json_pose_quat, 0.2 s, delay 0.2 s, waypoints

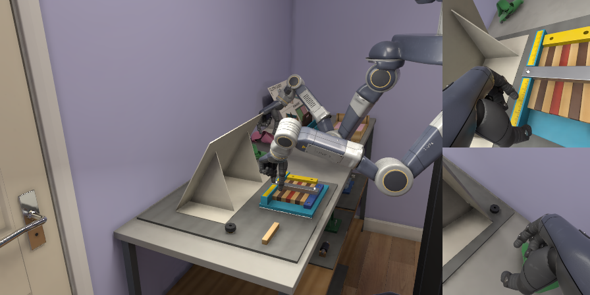R 421 -486 163, 11 24 -97, 91 -42 0, 26, tips 15 18 125, 15 75 125, 6 43 74, -10 40 66, -21 39 60. L 521 -95 102, 0 -1 -100, -2 100 -1, 29, tips 15 -17 125, 15 -77 126, 7 -43 74, -10 -40 66, -21 -39 60. Base. Camera 903 924 596, -18 -93 -32, -98 20 -4
{"right": {"position": [0.421, -0.486, 0.163], "rotation": [0.071, -0.836, -0.532, -0.111], "gripper": 0.026, "thumb": [0.015, 0.018, 0.125], "index": [0.015, 0.075, 0.125], "middle": [0.006, 0.043, 0.074], "ring": [-0.010, 0.040, 0.066], "little": [-0.021, 0.039, 0.060]}, "left": {"position": [0.521, -0.095, 0.102], "rotation": [0.000, -0.010, 1.000, -0.006], "gripper": 0.029, "thumb": [0.015, -0.017, 0.125], "index": [0.015, -0.077, 0.126], "middle": [0.007, -0.043, 0.074], "ring": [-0.010, -0.040, 0.066], "little": [-0.021, -0.039, 0.060]}, "base": [0.000, 0.000, 0.000]}

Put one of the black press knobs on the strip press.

{"right": {"position": [0.422, -0.486, 0.163], "rotation": [0.070, -0.838, -0.531, -0.110], "gripper": 0.027, "ring": [-0.010, 0.041, 0.066]}, "left": {"position": [0.583, -0.061, 0.094], "rotation": [0.002, -0.294, 0.956, -0.006], "gripper": 0.028, "thumb": [0.015, -0.016, 0.125], "index": [0.015, -0.076, 0.126], "ring": [-0.010, -0.040, 0.065]}, "base": [0.000, 0.000, 0.001]}
